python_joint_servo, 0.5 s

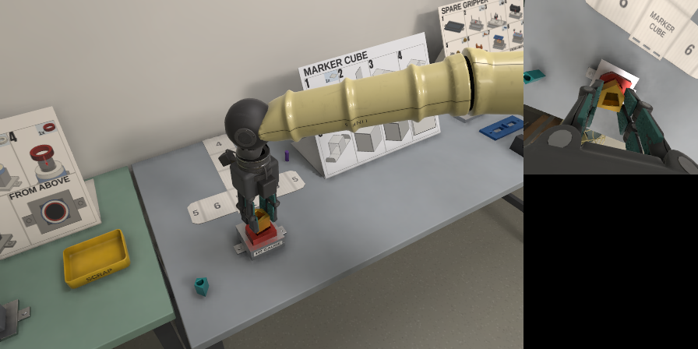R joints 112 -5 70 77 117 75 44, 705 305 94, 0 0 -100, 52 -86 0, 35. Torso joints 555. Camera 200 309 656, 75 -3 -66, -9 -99 -6
arm.servo_j([1.949, -0.091, 1.228, 1.347, 2.039, 1.313, 0.769])
arm.gripper.move(0.035)
torso.move(0.555)

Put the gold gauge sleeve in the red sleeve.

arm.servo_j([1.939, -0.094, 1.221, 1.348, 2.031, 1.303, 0.772])
arm.gripper.move(0.000)
